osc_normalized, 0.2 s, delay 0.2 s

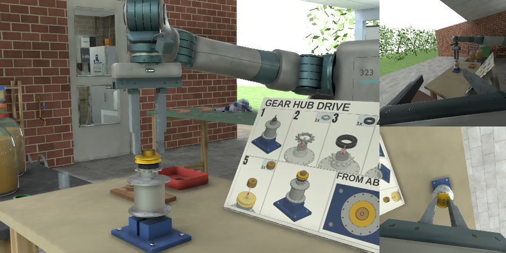R 718 -352 185, 0 0 -100, 80 -60 0, 36. L 652 356 302, 35 -93 -10, -93 -35 4, 128. Base. Camera 1398 176 333, -84 -53 -12, -53 85 -1

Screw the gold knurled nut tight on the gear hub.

[0.000, 0.000, 0.000, 0.000, 0.001, 0.630, 0.44, 0.000, 0.000, 0.000, 0.000, 0.000, 0.000, -1.00, 0.000, 0.000, 0.000]
